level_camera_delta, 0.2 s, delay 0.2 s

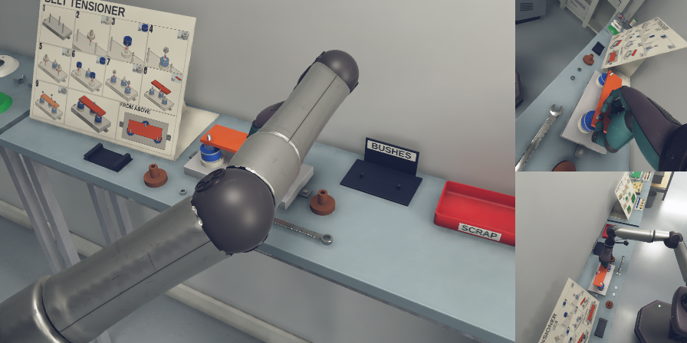R -6 681 853, 0 100 0, -83 0 56, 9, tips 17 30 107, 18 64 108, 6 43 74, -10 40 66, -21 39 60. Base. Camera 1641, -4 64 77, 100 6 0

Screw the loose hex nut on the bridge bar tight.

R500500500500507500492t500505500i500492500m500500499r500500500l500500499 B500500500
